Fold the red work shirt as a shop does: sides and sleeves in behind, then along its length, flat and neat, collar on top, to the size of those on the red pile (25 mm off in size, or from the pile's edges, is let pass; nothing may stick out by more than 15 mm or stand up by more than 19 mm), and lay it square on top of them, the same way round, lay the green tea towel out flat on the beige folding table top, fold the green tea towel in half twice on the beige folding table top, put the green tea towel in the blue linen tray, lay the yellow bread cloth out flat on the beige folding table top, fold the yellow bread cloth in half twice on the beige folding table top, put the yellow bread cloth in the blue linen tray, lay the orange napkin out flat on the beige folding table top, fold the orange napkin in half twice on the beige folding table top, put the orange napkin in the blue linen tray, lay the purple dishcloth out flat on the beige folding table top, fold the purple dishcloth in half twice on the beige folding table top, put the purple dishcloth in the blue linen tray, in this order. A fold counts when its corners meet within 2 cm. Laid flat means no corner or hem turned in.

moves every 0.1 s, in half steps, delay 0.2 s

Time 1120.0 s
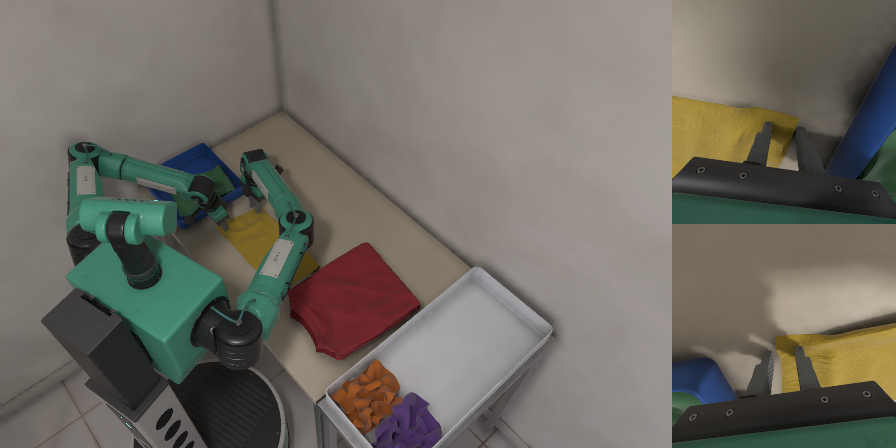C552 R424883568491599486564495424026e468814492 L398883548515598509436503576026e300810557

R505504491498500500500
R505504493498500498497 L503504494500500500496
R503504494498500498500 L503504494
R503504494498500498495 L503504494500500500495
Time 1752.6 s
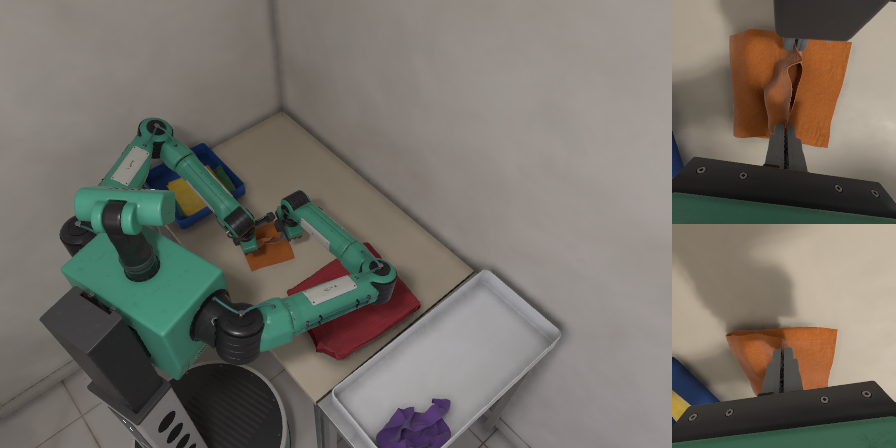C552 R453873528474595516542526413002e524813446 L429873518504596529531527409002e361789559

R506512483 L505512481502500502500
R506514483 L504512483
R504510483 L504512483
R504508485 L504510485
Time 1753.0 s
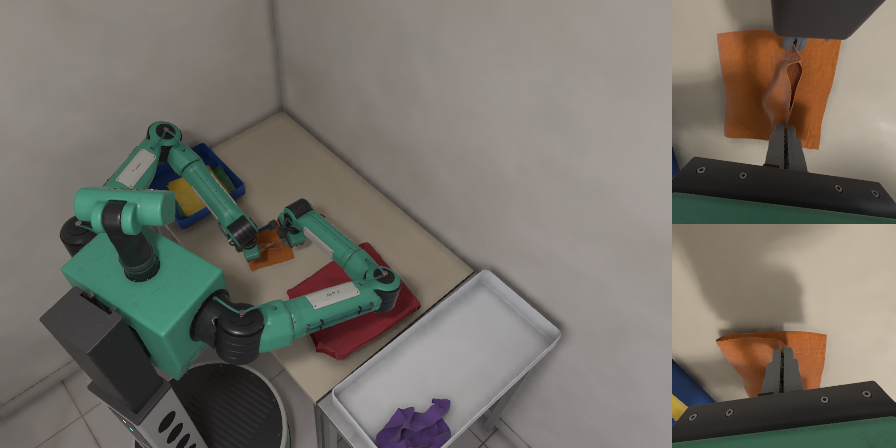C552 R454876525473595518542528414002e526815442 L430875515503595531530529409002e365790557

R503504490 L503506490
R501502494 L501502494
hold
L498500498
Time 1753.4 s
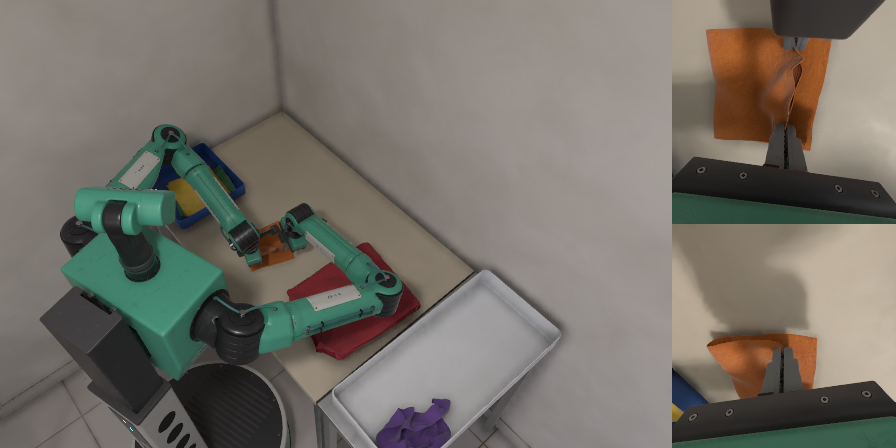C552 R456878522473595518542528414002e527815440 L431877512503595532530529409002e368792556

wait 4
L498498500
hold
hold
hold
R497500496 L497502496
R499502494 L497504494
R499504492 L497506492
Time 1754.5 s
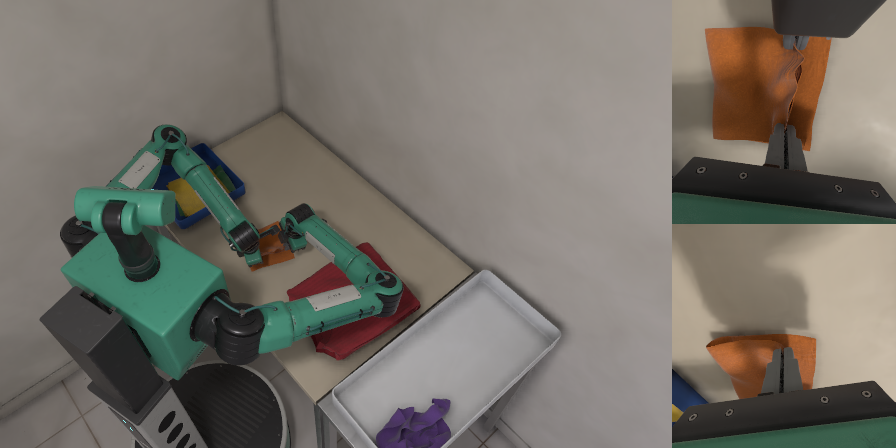C552 R456878522473595518542528414002e527815440 L431878512503595531530529409002e368793556

R499504494 L497506494
R497502496
hold
R498498498
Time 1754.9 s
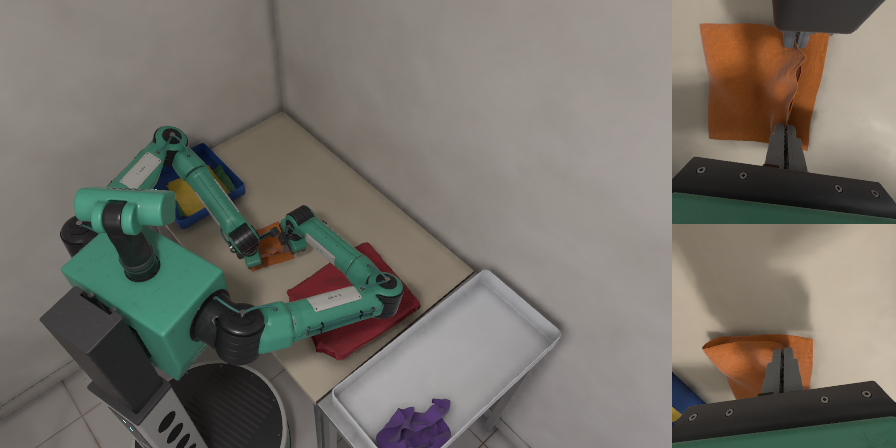C552 R455879521473595518542528414002e527816439 L431879511503595531530529409002e369794556

hold
R498498498500500500514 L498498498500500500515
L498498498500500500514
hold
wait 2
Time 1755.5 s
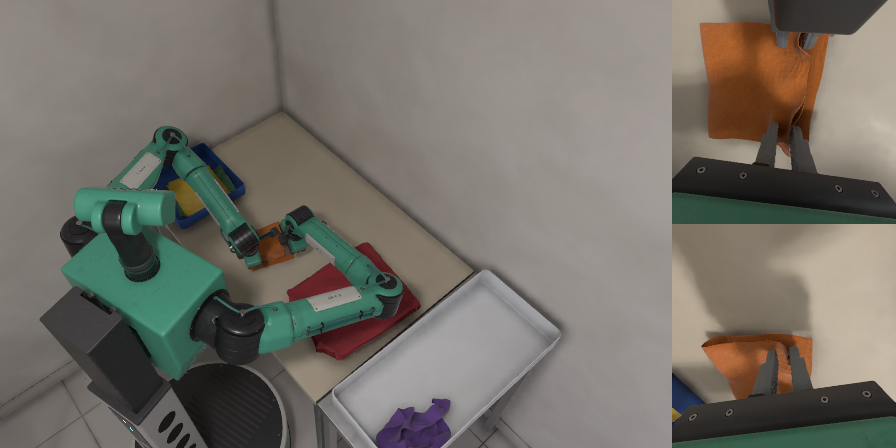C552 R455879521473595518542528414016e527816439 L431879511503595531530529409016e369794556

hold
R499498496 L499498496
R501498494500500500504 L501498494500500500504
R505496489 L505498489
R504496485 L506498485
R506494483 L505496481
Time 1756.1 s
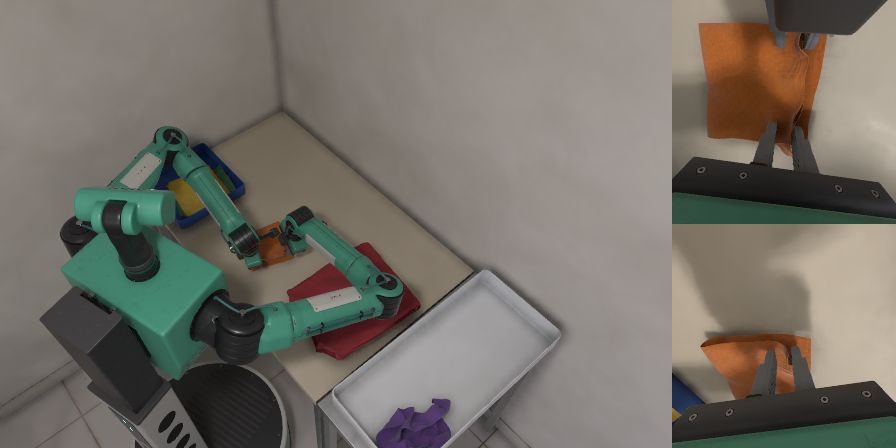C552 R456879520473595518542528414020e528816438 L431879511503595531530529409020e369794556

R507494481500500500503 L505494479
R507490481498500498500 L503492479498500498500
R505490481495500497500 L504490481495500497504
R506486485491500495500 L502486484491498495500
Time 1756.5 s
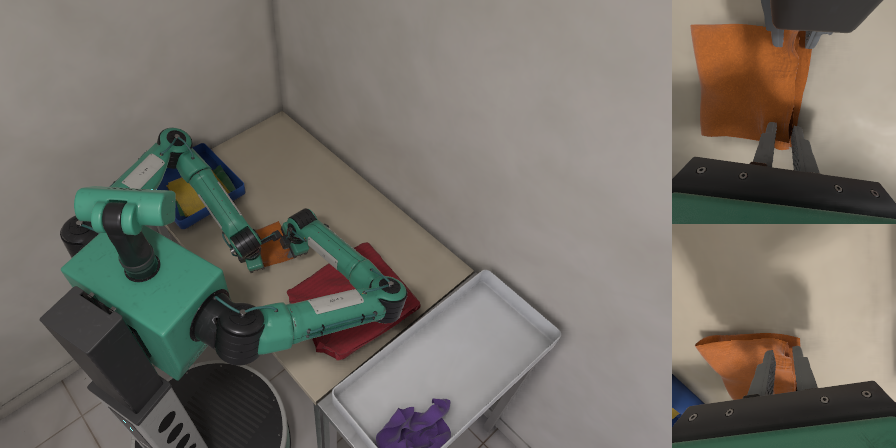C552 R457878517473595518542528414023e529816435 L433878507503595531530529409020e373794555

R506484487487500494500 L502484486487498494500
R505482491485500494500 L500482488485498492500
R505480493485500494503 L497480490485498492500
R504478497487500494500 L497478492487496494500
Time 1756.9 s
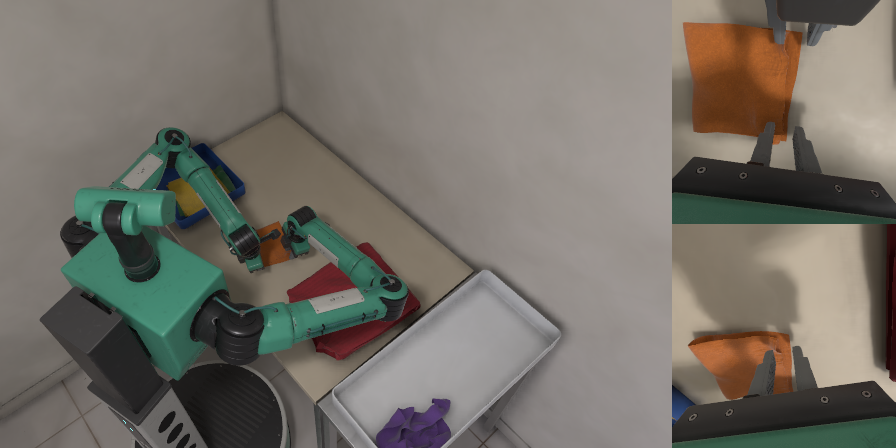C552 R459875514477597511543520412023e530813436 L434876504506597524532521408024e371794555

R504476501489500495500 L495478495489496495503
R505478503491500495500 L495478497489496495500
R505478503491500495503 L494478499491496495500
R503476506491500495500 L494478499491496495500
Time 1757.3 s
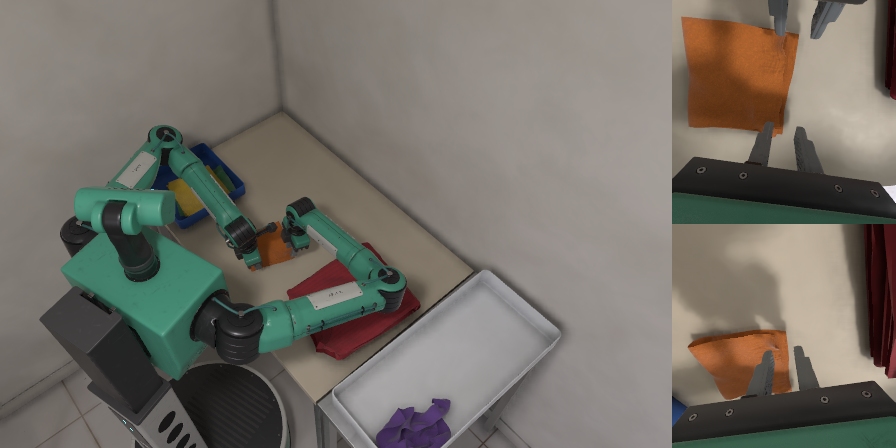C552 R460871514480598502543511411026e529810440 L433871502510598515535511407027e365794557

R503478508492500497500 L494478499491496495500
R505480507494500497500 L494480499491496495500
R503482506494500497500 L494484499494496497506
R502488502 L496488499496496499500
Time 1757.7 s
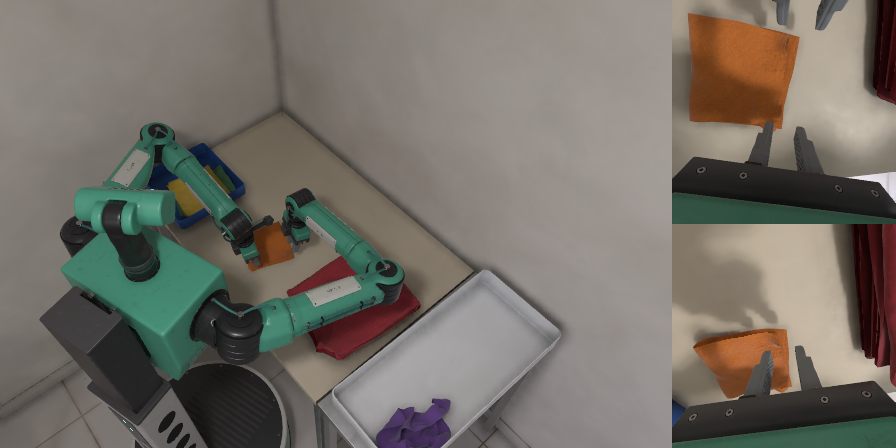C552 R462867515483598496544504410029e528807443 L432867502513599509538504407027e360793559

R500492500498500498504 L498492498498498498497
L498496498
hold
R500500498500500500497
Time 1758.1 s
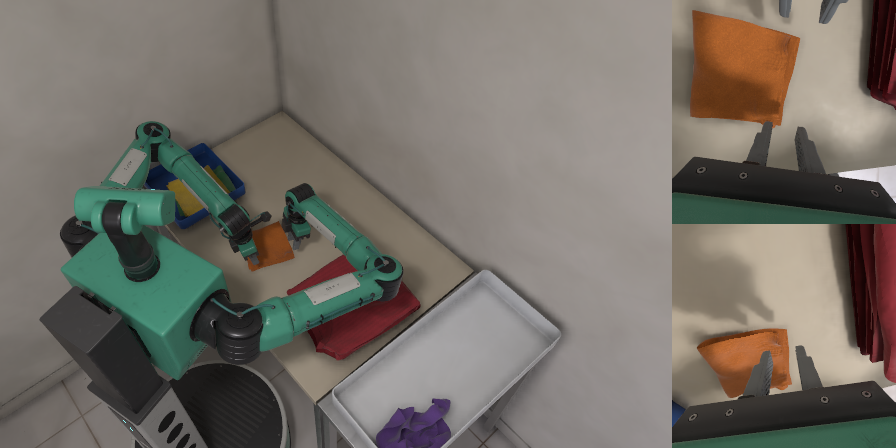C552 R462864516484599494544501410033e527805446 L432865502514599507540500408030e356792560

hold
hold
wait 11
R498500500500500500503 L500502502498500500503
R496502503500500500494 L501504504498500502494
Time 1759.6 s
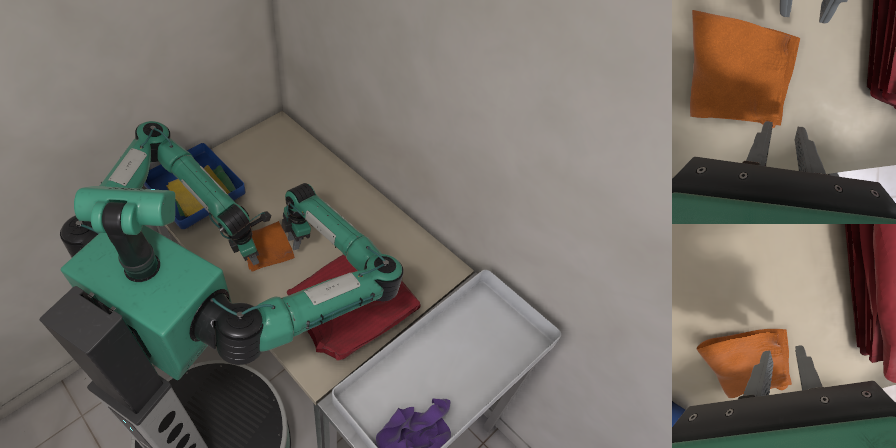C552 R462865516484599493544501410030e527805446 L431865502514599507540500408030e356792560

R495510507500502498500 L503510508
R493516509500502498490 L504514512500500502486
R493520511501502496500 L504520518
R492522513501504496494 L505524520498500502494
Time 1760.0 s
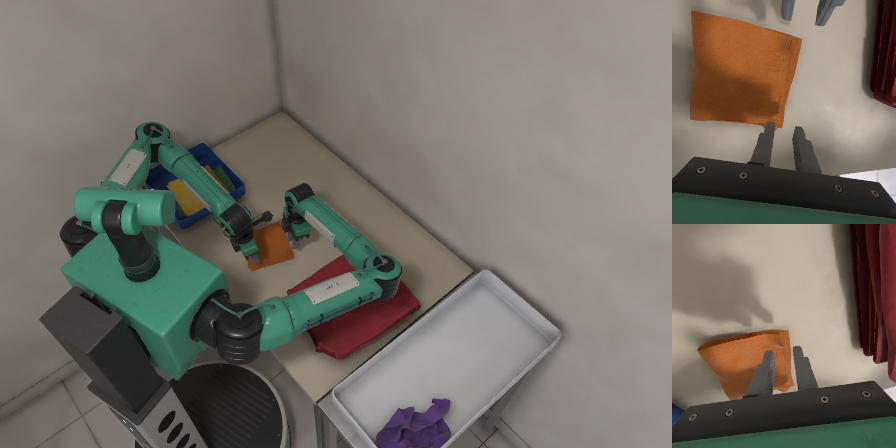C552 R462867518485599493543500410016e526806447 L432867504513599506540500408017e356793560

R492526513e488506518 L507526519498500502500
R494528513502502498500 L506526517498500502497
R493528511502502498500 L506526513500500502500
R493530509500502498497 L504526512
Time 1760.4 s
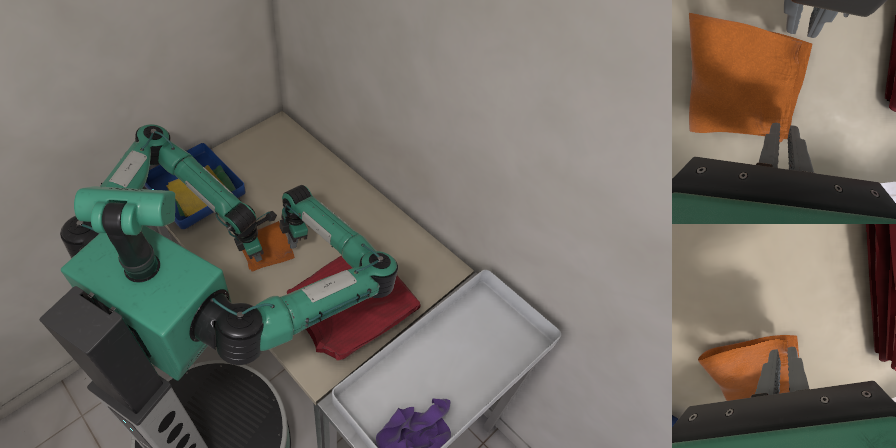C552 R460872520487599494541500409010e524807449 L434872508512599505540500408007e355795560

R495528507500500500504 L503524506
R497522506 L501520506
R497516505 L501514504
R496510501 L500508502500500500503
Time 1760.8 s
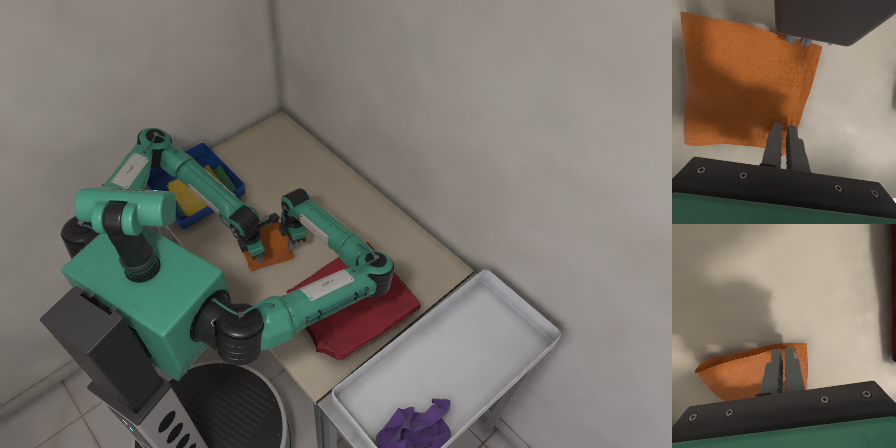C552 R459878523487599494541500409004e521810452 L435878511511599505540500408007e355799559

L500502500500500500503
R500500498 L500500498500500500497
hold
hold
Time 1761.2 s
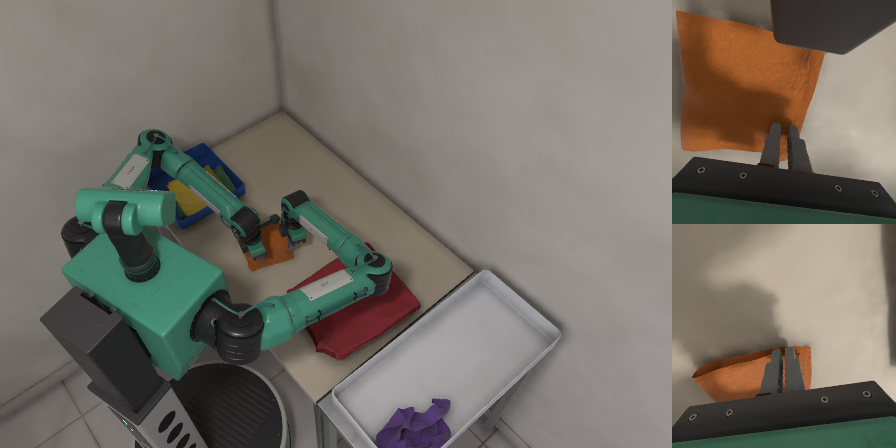C552 R459880523487599494541500409004e521811452 L435880511511599505540500408004e355800559

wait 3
R500500498
R498502498
R498504498
hold
R498502498
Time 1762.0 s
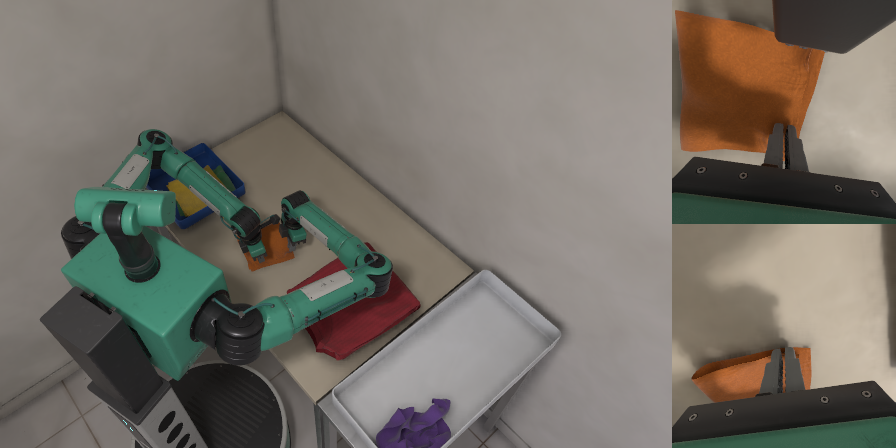C552 R459881523487599494541500409004e521812452 L435880511511599505540500408004e355800559

R498504498
hold
R500502498
R500502498
